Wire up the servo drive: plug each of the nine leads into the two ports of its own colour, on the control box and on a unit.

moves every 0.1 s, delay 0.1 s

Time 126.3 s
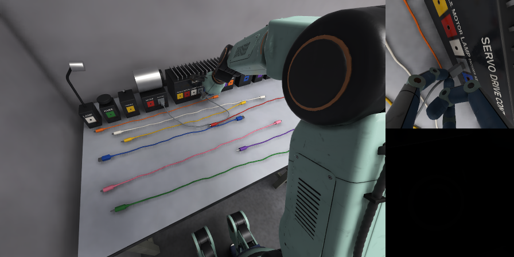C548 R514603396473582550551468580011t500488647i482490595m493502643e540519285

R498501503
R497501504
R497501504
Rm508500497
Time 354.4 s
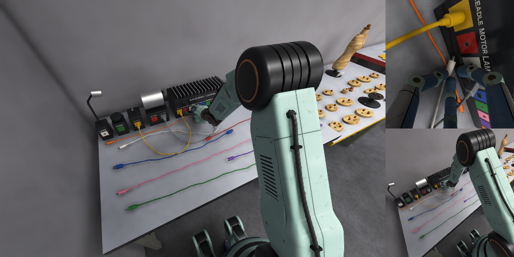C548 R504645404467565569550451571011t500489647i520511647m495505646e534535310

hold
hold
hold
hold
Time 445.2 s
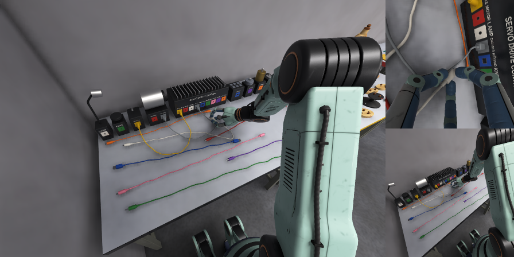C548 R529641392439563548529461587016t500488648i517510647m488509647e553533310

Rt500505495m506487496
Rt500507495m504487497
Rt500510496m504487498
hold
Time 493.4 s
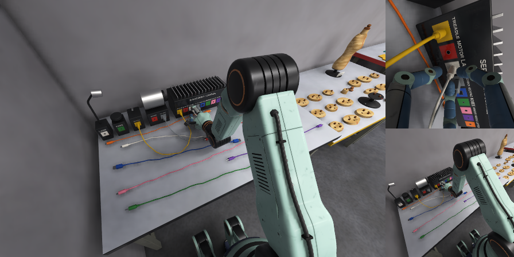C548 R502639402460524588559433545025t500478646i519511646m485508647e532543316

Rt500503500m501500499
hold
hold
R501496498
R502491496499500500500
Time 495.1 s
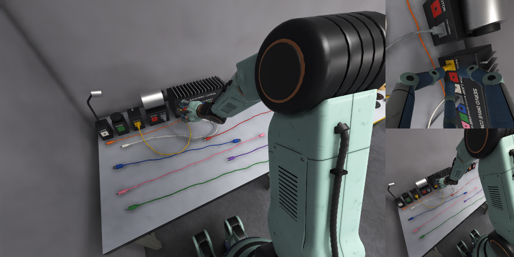C548 R488625388446559560537453580021t500483646i519512647m487508646e536523295

R471498485490486497500
R471499485491486497500
R473500485494485495500
R474501486497484494500
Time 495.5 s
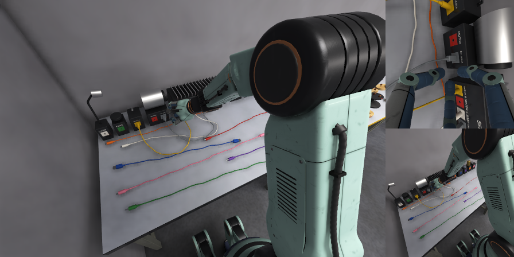C548 R475625380439569539517463591021t500483646i519512647m487508646e534523294

R475500487498483495500
R475500488498483495500
R475501489499484494500
R475502489499484494500
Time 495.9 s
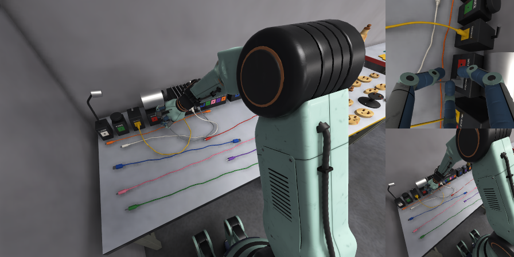C548 R464625374438575522491465593021t500483646i519512647m487508646e531526296

R475502488498484494500
R474503487498484494500
R473503486499484494500
R473503486499484495500
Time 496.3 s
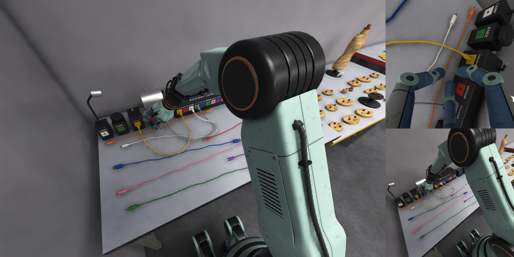C548 R453626368442581506465469589021t500483646i519512647m487508646e525529299

R471505486498484495500
R470506487498485495500
R466508484500485495500
R463510482501486496500
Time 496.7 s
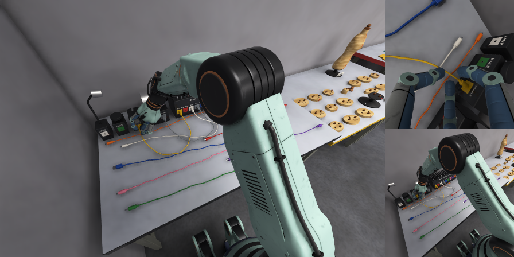C548 R440629362450586491443475578021t500483646i519512647m487508646e518535303

R463516483501487496500
R465522486501488497500
R475523490500491498500
R487520493500495499500
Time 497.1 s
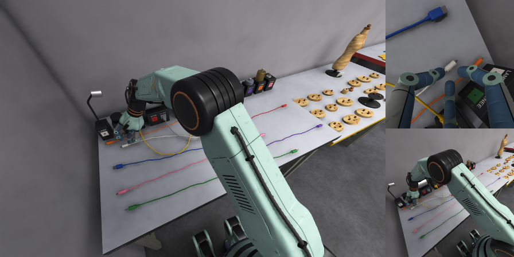C548 R425637355457589483428477565021t500483646i519512647m487508646e506545305

R494515496
R498508499
R500504500500500500500
hold
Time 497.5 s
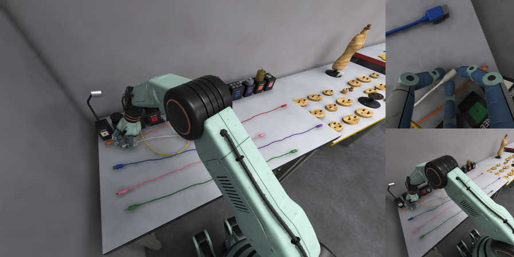C548 R423642353458589482426478563021t500483646i519512647m487508646e502549307

hold
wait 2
Rt500498500i497498500m497502500
hold
hold
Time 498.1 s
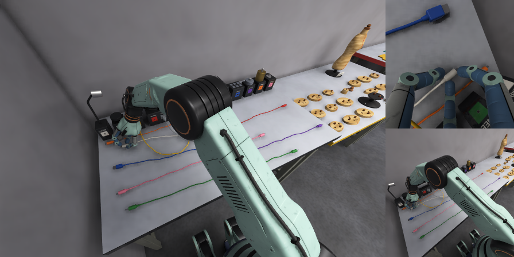C548 R423643353458589482426478563021t500482646i519512647m486508646e502550307

hold
hold
Rm499500500
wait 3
R499500501
R498499501501500499500
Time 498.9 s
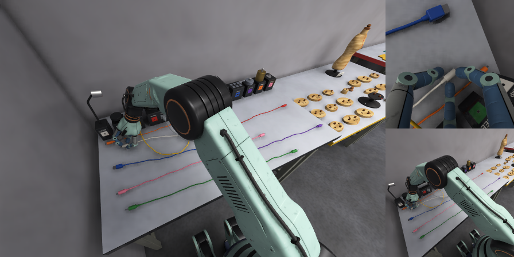C548 R423642353458589482426478563023t500481646i516510647m483510646e502550307

R498499502501500498500
R497499503502500497500
R496501503502499496500
R496501503502499495500
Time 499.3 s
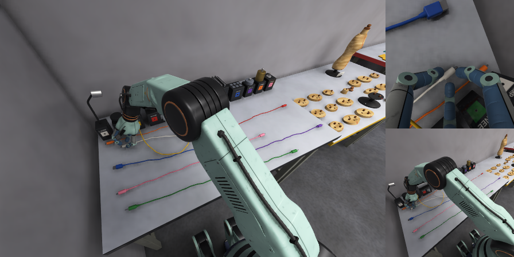C548 R422642354462591484425479562023t500481646i516510647m483510646e501550307

R497503501502500496500
R499503500
R500502500
R500501501
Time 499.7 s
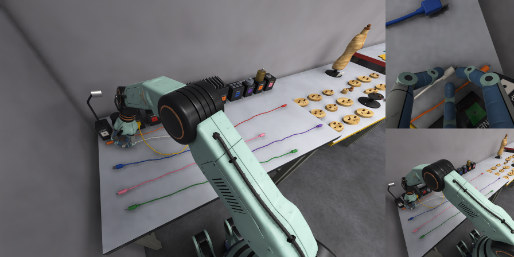C548 R421643355466593486423481562023t500481646i516510647m483510646e499552307

hold
hold
hold
R501501499
R501502499
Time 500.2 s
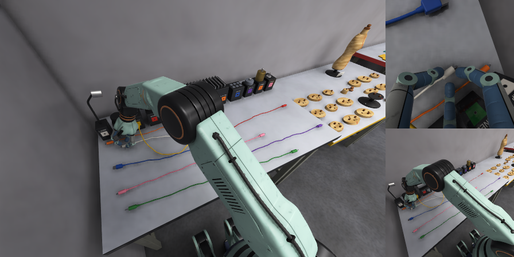C548 R421644355466593486424481562023t500481646i516510647m483510646e499553307

R501503499
R501503499
R501502500
R500502500
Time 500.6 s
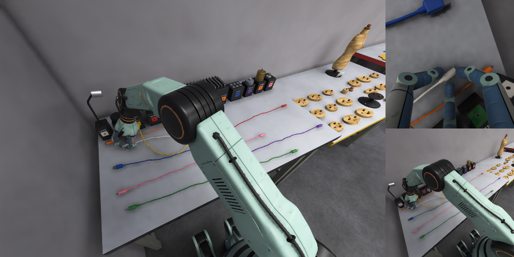C548 R421645355466593486424481562023t500481646i516510647m483510646e499553307

hold
hold
R499500499
R498500499
R498500499
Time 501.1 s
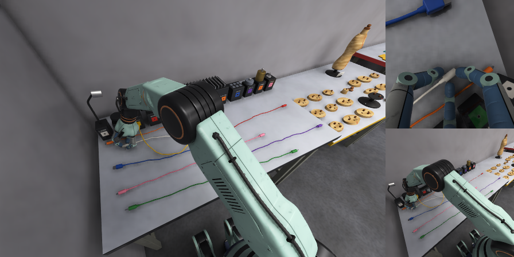C548 R421645354466593486424481562023t500481646i516510647m483510646e499553307

R498500499
R498500499
hold
hold
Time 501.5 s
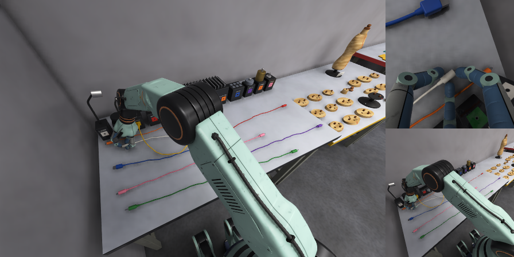C548 R420645354466593486423481562023t500481646i516510647m483510646e499553307

hold
R501499501
R502499502
R502499502
R503500501
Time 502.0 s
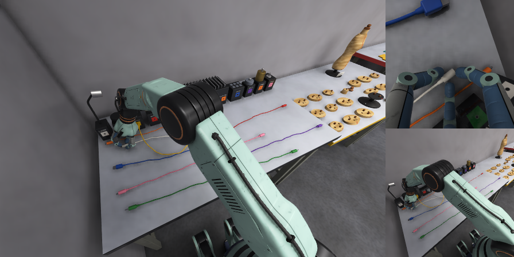C548 R421645354466593486424481562023t500481646i516510647m483510646e499553307

R502501501
R501502501
R500502500
R500502500
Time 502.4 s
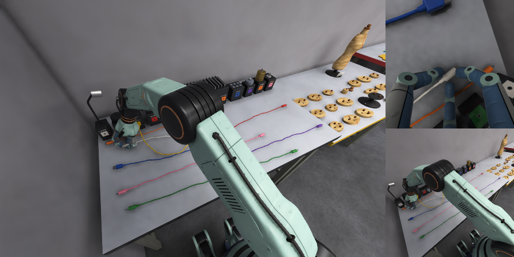C548 R421646355466593486424481562023t500481646i516510647m483510646e499553307

hold
Rt500500501
R499501500
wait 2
Rt500499501
R499501499t500498500
R498501499
R497502499t500497500
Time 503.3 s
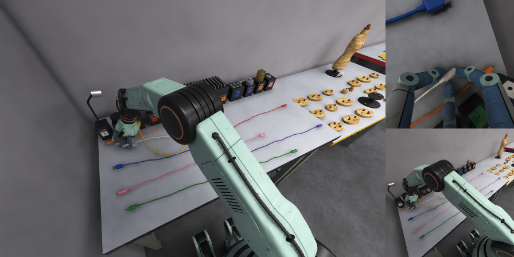C548 R421646355466593486423481562022t500482647i516510647m483510646e499553307

hold
R498502499
hold
Rt500499501
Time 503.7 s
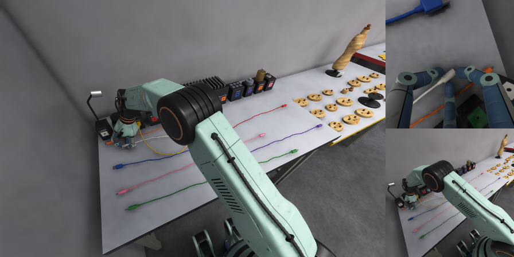C548 R420646354466593486423481562023t500480646i516510647m483510646e498554307

Rt500500502
hold
Rt500500502
R501501501t500499501
R502501501t500498500
R503501501t500497499
R503501501t500496499
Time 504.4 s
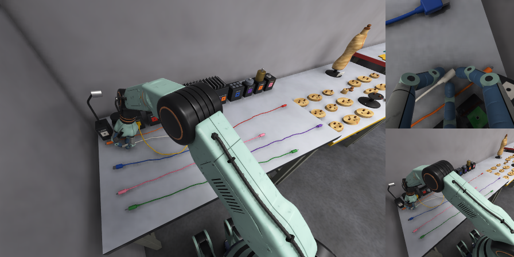C548 R420645355466593486423481562022t500482647i516510647m483510646e499553307

R502501501t500495499
R501502501
Rt500498500i500499500
R500503500t500501502
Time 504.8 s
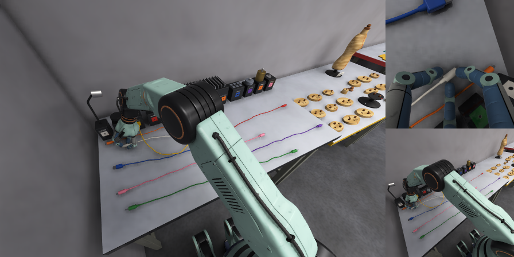C548 R421646355466593486424481562024t500479645i517510647m483510646e499553307

Rt500504503i500498500m500500501
Rt500506503
Rt500505503i499499500
Rt500501502i499501500
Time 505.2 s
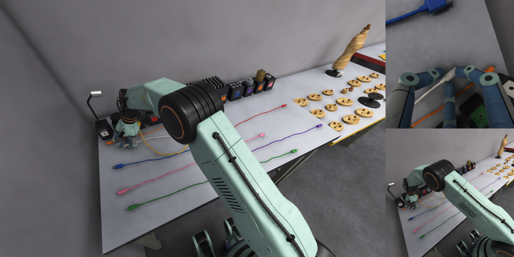C548 R422646355466593486424481562021t500484647i517509647m483510647e499553307

Rt500495501
Rt500489499i499502500
Rt500489497m500500499
Rt500489496m499500499
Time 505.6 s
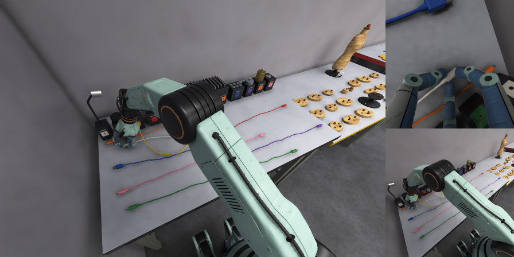C548 R421646355466593486424481562019t500485647i516509647m484509647e499553307

Rt500490497i501502500m498500499
Rt500497500i502501500m499500500
Rt500504503i502501501
Rt500509504i502500502m500500502
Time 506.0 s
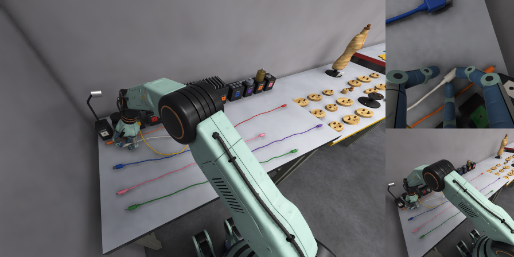C548 R421646355465593486424481562028t500473643i516510646m483509646e499553307

Rt500510504i502499502
Rt500510503i500498501m500500501
Rt500509502i498497500
Rt500503502i496497499m499501500
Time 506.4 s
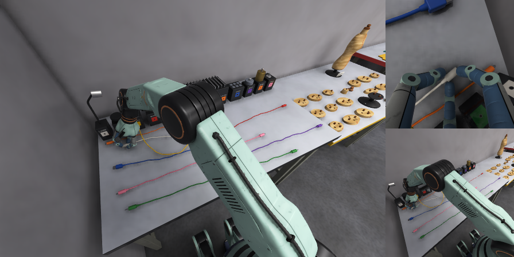C548 R422646355466593486424481562020t500486647i519510648m484509647e499553307

Rt500494501i495498498m498501500
Rt500489497i494499496
Rt500489498i494501496m498501499
hold
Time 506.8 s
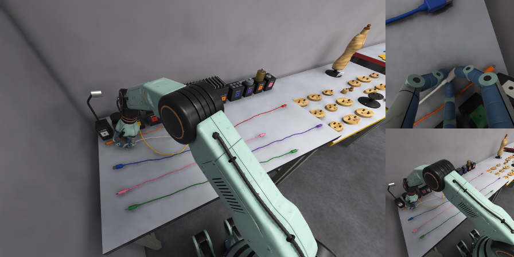C548 R421646355466593486424481562018t500486647i516508647m483510647e499553307

R500503500t500496502i505503503m500500501
Ri509503505m501499502
Rt500496504i511502505m501499503
hold
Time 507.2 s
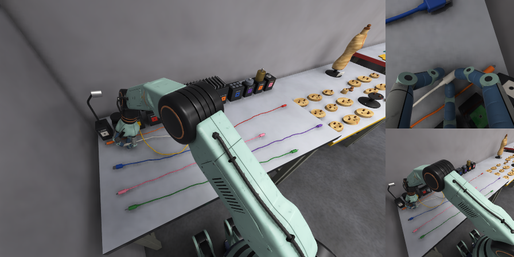C548 R421646355465593486424481562022t500482646i517510647m484510646e499553307

Ri499499499m499499502
Rt500494503i495499498m497499501
hold
hold
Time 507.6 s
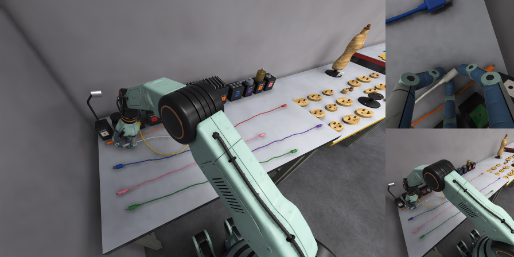C548 R421646355466593486424481562023t500482647i520510648m485509648e499553307

R499504499t500498498i498499499m498501497
R498504499t500498497m495503498
R497504498t500497497m493504498
R497502498m494504499
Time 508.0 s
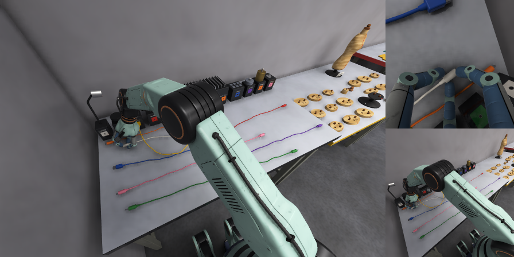C548 R421646355466593486424481562022t500482645i517510647m484509646e499553307

Rt500497501i499500500m496503501
R498501499t500499503m499501503
hold
Rt500502503m507496502
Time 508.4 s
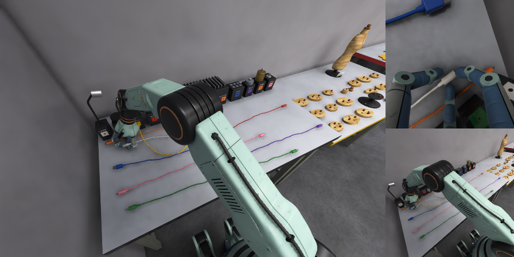C548 R421646354466593486424481562026t500480645i516509647m480512645e499553307

Rt500503503m508494501
Rm508493501
Rt500500502m505495500
Rt500496501m499501499
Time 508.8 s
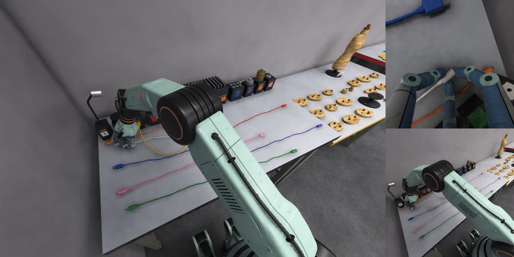C548 R420646354466593486423481562017t500484648i516509647m487507648e498553307

Rt500493499m492505499
Rt500490497m492506499
R499501500t500488497m493505499
R500498500t500490498m494503499
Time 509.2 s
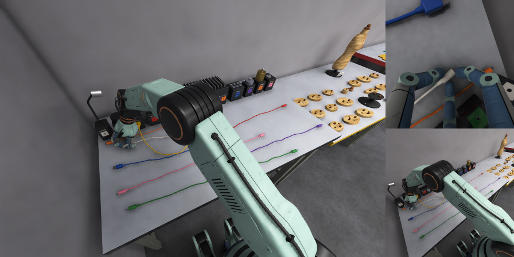C548 R420646354466593486423481562022t500481646i516509647m484509646e498553307

R500496500t500497501m496501500
R500494500t500505502m501499501
Rt500508502m504498501
hold
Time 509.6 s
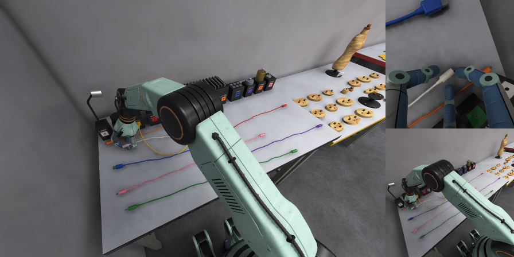C548 R420644354466593486424481562030t500474645i516509647m479512646e499553307

Rt500504501m503498500
hold
Rt500503500i504502500m502498500
Rm502499500
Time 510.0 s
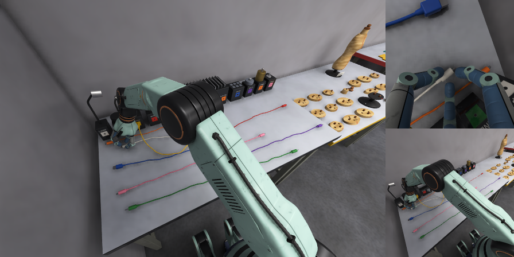C548 R420644354466593486424481562023t500481647i516509647m483510647e499553307

hold
hold
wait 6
R500499500499500501500
R500499501499500502500
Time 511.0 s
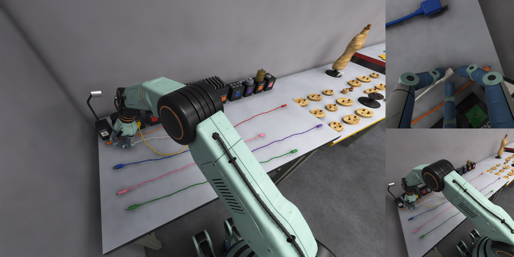C548 R420644354466593486424481562023t500483646i520511647m485509647e499553307

R501500502498500504500
R502500501497500507500
R503500502497500509500
R504500502496500510500
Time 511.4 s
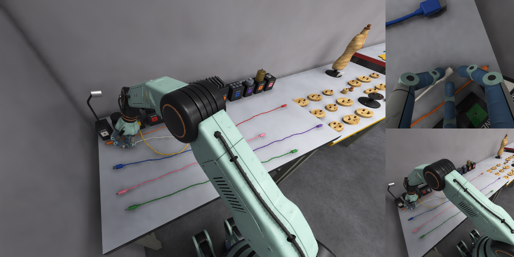C548 R421644355460590483425478562023t500483646i520512647m485509647e501552308

R503501501495501510500
R502502501495501511500
R502501501496500511500
R502501501496500510500
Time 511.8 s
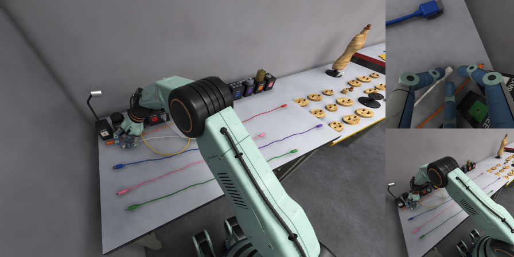C548 R421644355446581478429471565023t500483646i520512647m485509647e504552310

R501502500496500508500
R501503500497500507500
R501501500498500505500
R501500500499500503500
